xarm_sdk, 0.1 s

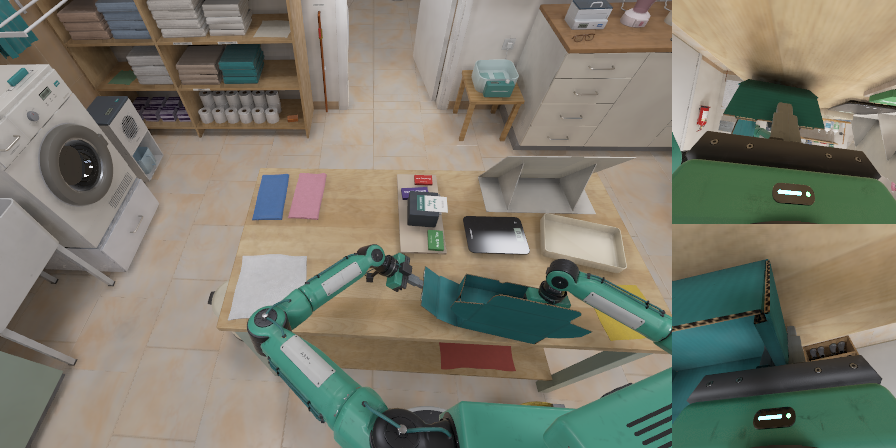R 465 -231 902, -32 6 -95, -18 -98 0, 11. L 547 131 966, -14 -82 -56, 99 -17 0, 0. Base. Camera 53 326 1988, 58 8 -81, 7 -100 -5
right.set_servo_cartesian([464.8, -230.9, 902.1, 179.9, 18.8, -10.2])
right.set_gripper_position(86)
left.set_servo_cartesian([546.7, 130.6, 966.5, -179.7, 56.0, 80.5])
left.set_gripper_position(0)
base.move(0.0, 0.0, 0.0)

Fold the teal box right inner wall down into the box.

right.set_servo_cartesian([464.3, -230.7, 900.3, 179.5, 19.3, -10.1])
right.set_gripper_position(79)
left.set_servo_cartesian([549.2, 113.3, 987.1, -182.0, 52.7, 77.6])
base.move(-0.1, 0.0, 0.0)
